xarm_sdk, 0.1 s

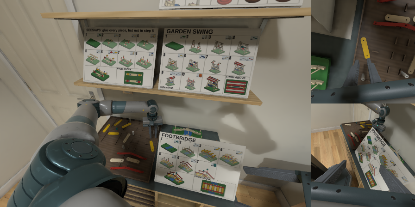R 392 -60 344, -1 71 -71, 100 1 0, 113. L 496 424 68, -5 -7 -100, -76 65 0, 26. Base. Head 42 36. Camera 120 60 748, 60 54 -59, 67 -74 0
right.set_servo_cartesian([392.2, -60.0, 343.9, -179.7, -45.0, 90.3])
right.set_gripper_position(748)
left.set_servo_cartesian([495.8, 424.1, 68.0, -179.8, -4.8, -130.8])
left.set_gripper_position(170)
base.move(0.0, 0.0, 0.0)
head.move(41.9, 36.0)

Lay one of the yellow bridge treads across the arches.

right.set_servo_cartesian([392.4, -60.1, 343.8, -179.7, -44.9, 90.2])
left.set_servo_cartesian([463.3, 409.8, 49.9, -179.9, -5.9, -125.8])
left.set_gripper_position(190)
base.move(0.1, -0.1, 0.0)
